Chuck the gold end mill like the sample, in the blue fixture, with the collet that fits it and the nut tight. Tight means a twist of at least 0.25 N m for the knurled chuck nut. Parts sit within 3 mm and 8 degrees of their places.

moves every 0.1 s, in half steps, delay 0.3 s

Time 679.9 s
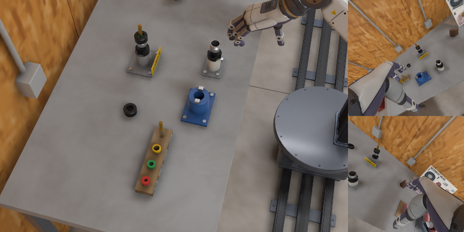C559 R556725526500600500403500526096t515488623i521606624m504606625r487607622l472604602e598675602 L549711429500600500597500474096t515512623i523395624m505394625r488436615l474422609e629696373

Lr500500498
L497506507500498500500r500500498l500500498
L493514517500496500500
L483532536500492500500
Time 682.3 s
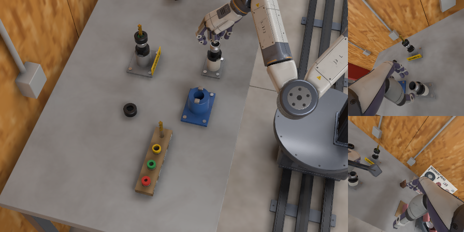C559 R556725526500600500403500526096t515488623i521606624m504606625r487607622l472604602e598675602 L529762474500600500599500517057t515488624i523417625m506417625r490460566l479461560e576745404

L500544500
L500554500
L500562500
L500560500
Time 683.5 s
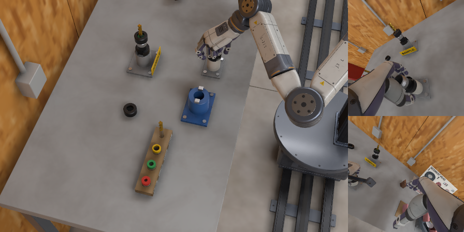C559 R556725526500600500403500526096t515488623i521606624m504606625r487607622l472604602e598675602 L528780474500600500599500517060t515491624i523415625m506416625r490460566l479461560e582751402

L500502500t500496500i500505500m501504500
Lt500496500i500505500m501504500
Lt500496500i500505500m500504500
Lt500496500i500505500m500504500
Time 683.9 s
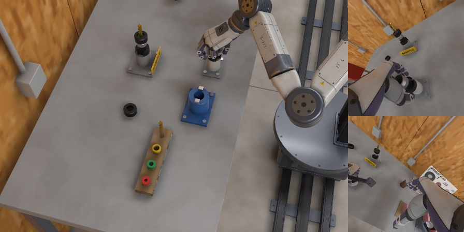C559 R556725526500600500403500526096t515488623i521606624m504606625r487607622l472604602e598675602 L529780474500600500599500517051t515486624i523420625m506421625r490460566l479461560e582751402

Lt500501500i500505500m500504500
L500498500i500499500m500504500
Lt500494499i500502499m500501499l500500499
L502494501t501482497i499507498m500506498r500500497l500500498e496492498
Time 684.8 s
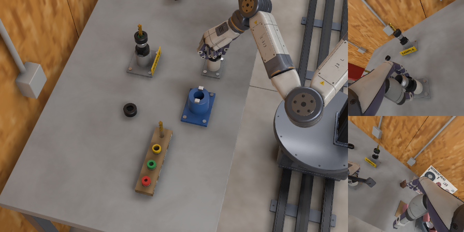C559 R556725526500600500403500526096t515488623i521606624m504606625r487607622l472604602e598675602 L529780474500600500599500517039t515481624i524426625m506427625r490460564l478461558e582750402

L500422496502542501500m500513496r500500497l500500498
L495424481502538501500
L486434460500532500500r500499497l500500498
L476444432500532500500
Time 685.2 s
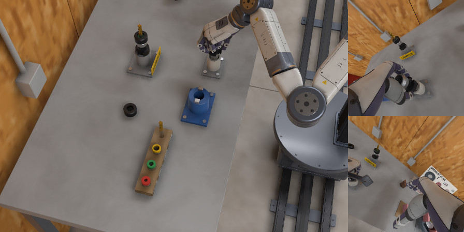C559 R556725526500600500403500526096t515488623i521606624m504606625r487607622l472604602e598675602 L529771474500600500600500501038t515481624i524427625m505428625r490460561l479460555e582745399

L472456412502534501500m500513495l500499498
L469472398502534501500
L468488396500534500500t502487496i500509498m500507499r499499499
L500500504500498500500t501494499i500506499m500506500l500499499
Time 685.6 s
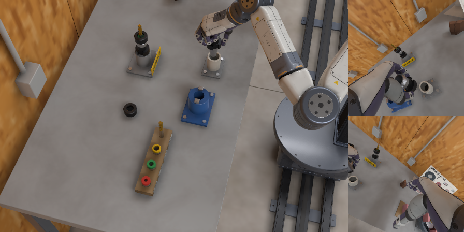C559 R556725526500600500403500526096t515488623i521606624m504606625r487607622l472604602e598675602 L526759467500600499597500478038t515481624i524427625m506428625r490459558l479460553e586736391

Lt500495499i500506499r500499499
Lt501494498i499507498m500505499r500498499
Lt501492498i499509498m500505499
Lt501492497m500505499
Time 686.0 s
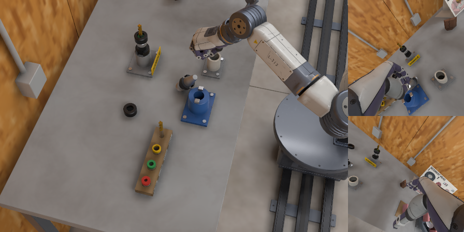C559 R557725526500600500403500526096t515488623i521606624m504606625r487607622l472604602e598675602 L521755452500600500592499462000t517452617i523443622m506444621r490458557l478459551e596726382

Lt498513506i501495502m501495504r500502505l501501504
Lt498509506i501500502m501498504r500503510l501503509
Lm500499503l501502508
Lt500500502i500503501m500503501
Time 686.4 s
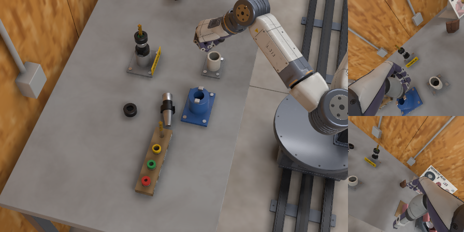C559 R556725526500600500403500526096t515488623i521606624m504606625r487607622l472604602e598675602 L523755459500600500594500467000t517451618i523444624m506447621r490457556l478458551e592730385

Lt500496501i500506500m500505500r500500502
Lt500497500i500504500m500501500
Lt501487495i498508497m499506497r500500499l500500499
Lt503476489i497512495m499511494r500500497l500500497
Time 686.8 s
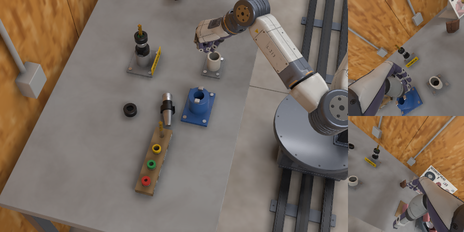C559 R556725526500600500403500526096t515488623i521606624m504606625r487607622l472604602e598675602 L523756459500600500594500467001t515460624i524444626m506445625r490460565l479461559e592730385

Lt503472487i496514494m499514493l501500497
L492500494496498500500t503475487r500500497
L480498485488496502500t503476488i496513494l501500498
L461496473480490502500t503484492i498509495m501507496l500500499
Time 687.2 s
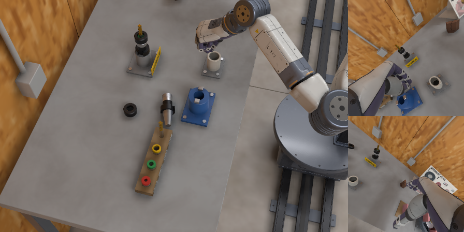C559 R556725526500600500403500526096t515488623i521606624m504606625r487607622l472604602e598675602 L523755459500600500594500467000t515455623i524449625m506449624r490460565l479461558e592730385

L448496463472486504500t502499499i500502498m502501499r500500502l500500501
L438500457468484504500t501517502i502489500m502486502r500499503l500500503
L437506454465484505500t500511502i501496500m502491501r500499503l500500504
L437512454465482507500t500521502i501486500m501483501r500500502l500500502
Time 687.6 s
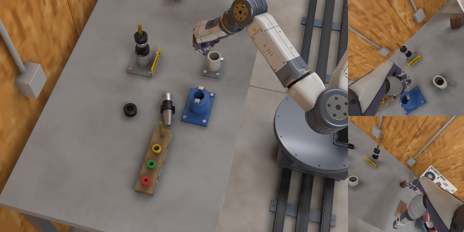C559 R557725526500600500403500526096t515488623i521606624m504606625r487607622l472604602e598675602 L520755456499600494595499470000t514452622i522448626m503452624r490460562l479461556e590731387

L437518454465482507500t500507500i500497500m501495500l500500501
L438528457465482505500t500515500i500486500m500486500
L442538458464482504500t500503500i500497500m500497500
L448552463463482506500t500514500i500486500m500486500
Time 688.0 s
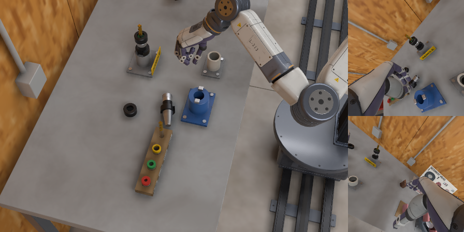C559 R556725526500600500403500526096t515488623i521606624m504606625r487607622l472604602e598675602 L508756447498596472598497481010t515465624i524440625m506440625r490459565l479461559e582734393

L455562468465484507500t500512500i500488500m500488500
L466572477467486506500
L476576486472488504500
L486566492481492503500i500499500
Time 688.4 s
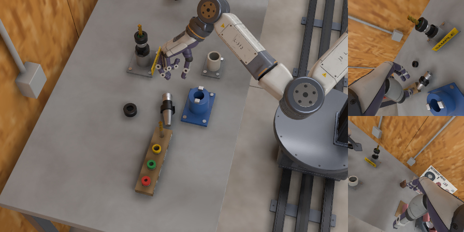C559 R556725526500600500403500526096t515488623i521606624m504606625r487607622l472604602e598675602 L497762438500587451600497494031t515476624i524430625m506430625r490460566l479461559e576737400

L493550495e498512510
L499528497
hold
hold
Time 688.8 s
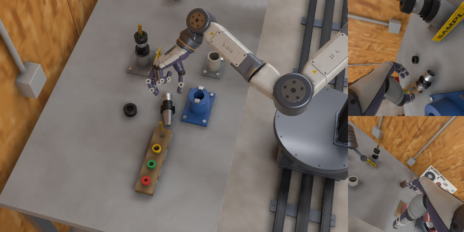C559 R556725526500600500403500526096t515488623i521606624m504606625r487607622l472604602e598675602 L491775434503577436600499503053t515487624i524419625m506419625r490460566l479461559e573742407

hold
hold
L498510506498500499500t500499500i500501500m500501500
L498520510494500500500m500500501
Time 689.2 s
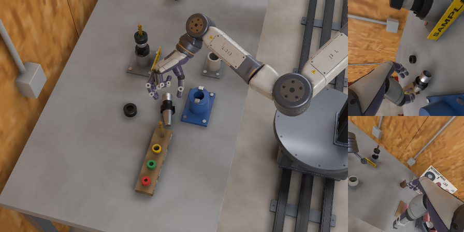C559 R556725526500600500403500526096t515488623i521606624m504606625r487607622l472604602e598675602 L491778434502577436600500503054t515487624i524419625m506419625r490460566l479461559e573742407

L498534514489500500500t501491500i499504500m500503500
L498542514487500501500t500498500i500502500
L498548510487500499500t500490499i500505500m500505499r500500499l500500499
L498546506487500499500t499502500i501500500m500501500r500500501l500500501
L500542500t500503500l500500501
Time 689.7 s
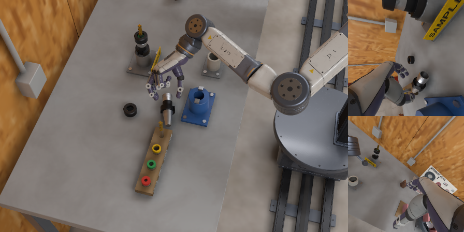C559 R556725526500600500403500526096t515488623i521606624m504606625r487607622l472604602e598675602 L491781435502574433600500503051t515485624i524420625m506419626r490460566l479461559e572744409

L502536501496500500500i500498500r500500501l500500501
L501522498
L500508500
hold
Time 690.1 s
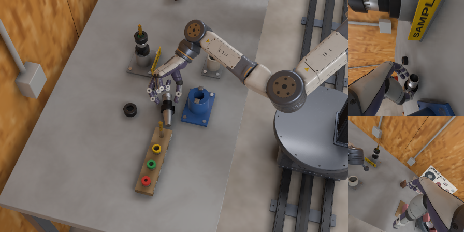C559 R556725526500600500403500526096t515488623i521606624m504606625r487607622l472604602e598675602 L491790436503569427600500503045t515482624i524422625m506423625r490460566l479461560e572748413

Lt500495500i500505500m500505500
L500500500
Lt500495500i500505500m500505500
Lt500496500i500505500m500505500
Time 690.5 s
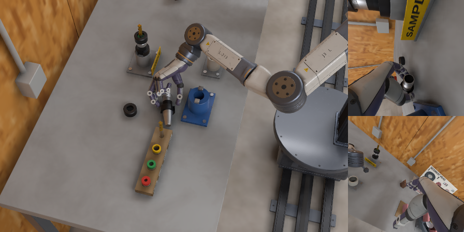C559 R556725526500600500403500526096t515488623i521606624m504606625r487607622l472604602e598675602 L491793436503568427600500503048t515485624i524422625m506422625r490460566l478461560e572749413

Lt500496500i500505500m500505500
Lt500496500i500505500m501500500
Lt500496500i500505500m500499500
Lt500499500i500505500
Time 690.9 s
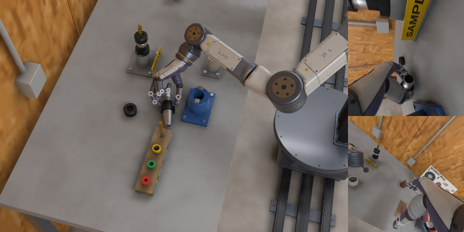C559 R556725526500600500403500526096t515488623i521606624m504606625r487607622l472604602e598675602 L491793436503568427600500503036t515479624i524429625m506428625r490460566l478461560e572749413

Lt500502500i500505500
Lt501488497i499506498m500507498r500500498l500500498
Lt502478494i498510497m500512497r500500497l501500497
Lt501481495i499507497m500509497
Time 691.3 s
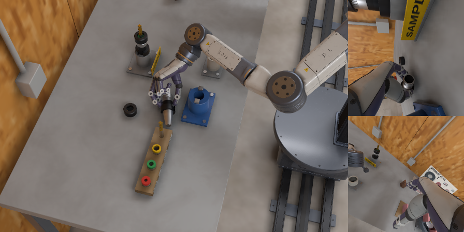C559 R556725526500600500403500526096t515488623i521606624m504606625r487607622l472604602e598675602 L491793436503568427600500503031t515476624i524434626m506428625r490460566l478461560e572749413

Lt501482495i499510497m500511497r500500497l501499497
L500496500t501479493i498512496m500513495r500500497
L499494502t502475492i498514496m499515495l500500498
L499488502r500500497l500500498
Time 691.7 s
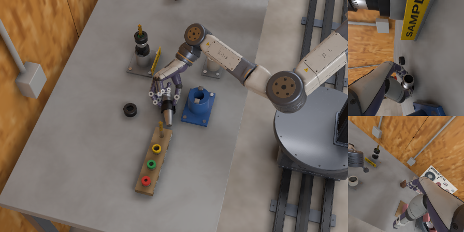C559 R556725526500600500403500526096t515488623i521606624m504606625r487607622l472604602e598675602 L491793436503568427600500503027t516473624i524435625m506429625r490460564l479461557e572749413

L501480503t502475492i498516495l500500498
L500468500t503473490i497516494r500500497l500499498
L500460500t504469488i496518493m500512495r500499497l500499498
L500452500505502498500t504466485i496520492m500514494l500499498
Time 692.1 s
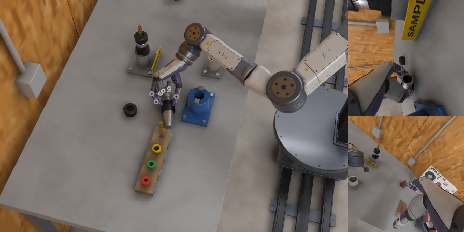C559 R556725526500600500403500526096t515488623i521606624m504606625r487607622l472604602e598675602 L491792436503568427600500503023t515472624i524435625m506434624r490460560l479460555e572749413

L502448501511506494500t504465485i497521492l500499498
L504446502520512489500i497521492r499499499
L503450497526516485500m500515493e511466463
L503450497531518483500e512462462
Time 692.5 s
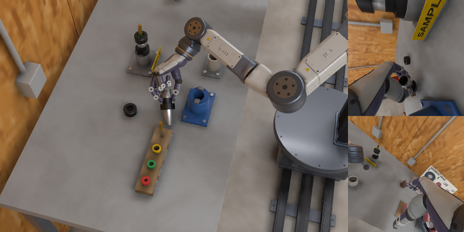C559 R556725526500600500403500526096t515488623i521606624m504606625r487607622l472604602e598675602 L491785436503570429600498502022t515472624i524435625m505434624r490459557l478459552e572747412

L504452495531520483500r500498499
L508452497533520483500
L509452495534520482500
L509452495534520482500
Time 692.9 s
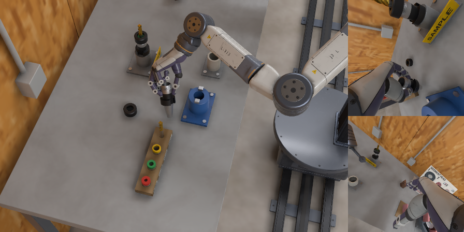C559 R556725526500600500403500526096t515488623i521606624m504606625r487607622l472604602e598675602 L491777436504581441599489491022t515471624i525436625m506434625r490458556l478458551e573741406

L509454495532520481500
L510454496532520481500
L512456496531520483500
L513456495533520483500
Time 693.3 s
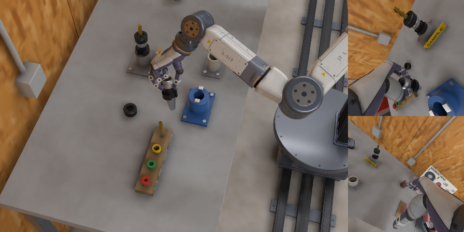C559 R556725526500600500403500526096t515488623i521606624m504606625r487607622l472604602e598675602 L493769436507591459595481474022t515471624i525436625m506434625r490457556l478458551e576736400

L514458493534518482500
L516458494534520482500
L516460494532520481500
L518460494532520481500
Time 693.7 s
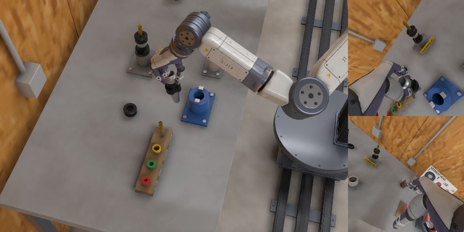C559 R556725526500600500403500526096t515488623i521606624m504606625r487607622l472604602e598675602 L495761435514596478588477457022t515471624i525436625m506434624r490457556l478458551e577733397

L519462495532518481500
L521464496532520481500
L522466494532520481500
L524468495532520481500
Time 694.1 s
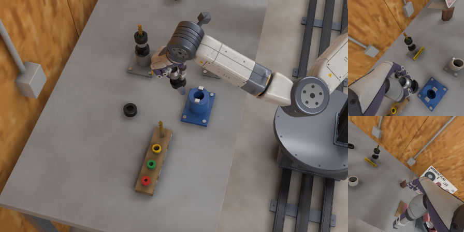C559 R556725526500600500403500526096t515488623i521606624m504606625r487607622l472604602e598675602 L499754435525597496578477441022t515471624i524436625m506434624r490457556l478458551e577731397

L528472494532518481500
L530478495532520481500
L533484494534520482500
L535496493534520482500
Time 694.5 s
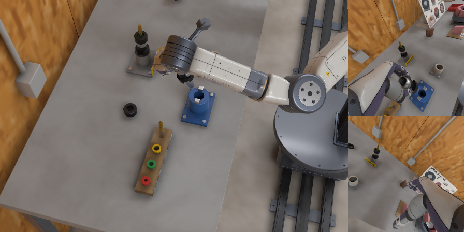C559 R556725526500600500403500526096t515488623i521606624m504606625r487607622l472604602e598675602 L503749434538592512567482428022t514471624i524436625m506434624r490457556l478458551e575730399

L533508494532520481500
L528522496529518482500e497508507
L519530497526516485500e496504509
L512536496517510490500t507465484e498506506
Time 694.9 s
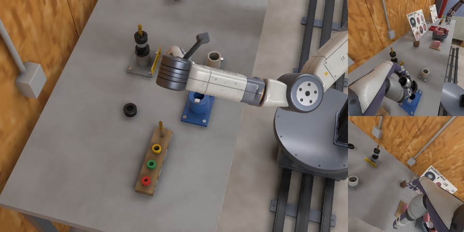C559 R556725526500600500403500526096t515488623i521606624m504606625r487607622l472604602e598675602 L510747434551582526555492417022t513471624i524436625m506433624r490457556l478458551e574731401

L507534499e500510504
L504522500
hold
hold
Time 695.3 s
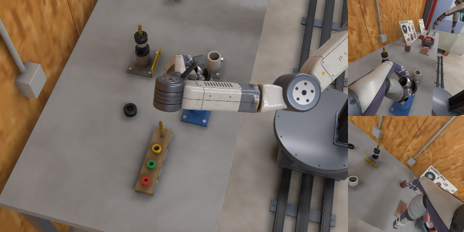C559 R556725526500600500403500526096t515488623i521606624m504606625r487607622l472604602e598675602 L514753433560573532546500411022t513471624i524436625m505433624r490457556l478458551e573733402

hold
hold
hold
hold
